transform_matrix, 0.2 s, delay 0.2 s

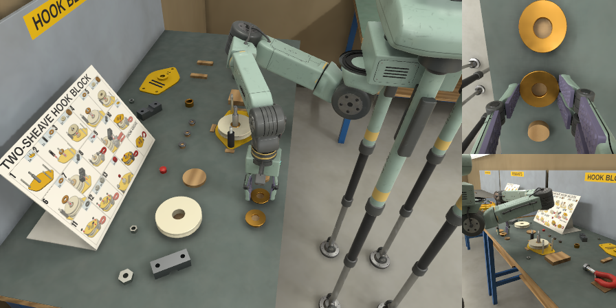R 458 268 868, 0 0 -100, 100 0 0, 52. Base. Camera 421 901 1603, 13 -72 -68, -98 -18 0
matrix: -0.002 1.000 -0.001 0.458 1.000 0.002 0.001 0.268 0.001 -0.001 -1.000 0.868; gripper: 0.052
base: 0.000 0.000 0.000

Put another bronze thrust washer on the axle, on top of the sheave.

matrix: -0.002 1.000 0.000 0.477 1.000 0.002 0.002 0.222 0.002 0.000 -1.000 0.909; gripper: 0.038
